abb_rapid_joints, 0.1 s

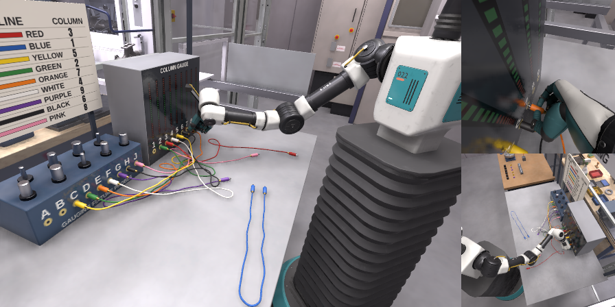R joints 36 20 62 -19 -91 135, 541 -530 41, 51 -21 -84, -68 -70 -24, 2, tips 18 34 106, 18 57 108, 7 45 62, -10 43 56, -22 42 51. Torso joints 370. Base. Camera 797 470 515, -36 -80 -48, -93 37 8
MoveAbsJ [36.4,20.3,61.9,-18.5,-91.2,135.4], vmax, fine, tool0;
g_MoveTo 1.6;
Set_thumb [17.6,34.0,106.3];
Set_index [18.5,56.6,107.5];
Set_middle [6.7,44.7,62.4];
Set_ring [-9.8,43.1,55.7];
Set_little [-22.2,42.1,51.1];
Set_torso [370.0];
Set_base [0.0,0.0,0.0];

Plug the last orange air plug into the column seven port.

MoveAbsJ [36.4,20.3,61.8,-18.5,-91.2,135.4], vmax, fine, tool0;
g_MoveTo 0.5;
Set_thumb [19.6,43.0,102.3];
Set_index [20.5,47.6,102.5];
Set_middle [6.7,44.2,62.7];
Set_ring [-9.9,42.4,56.3];
Set_little [-21.8,41.7,51.2];
Set_base [0.0,-0.1,0.0];
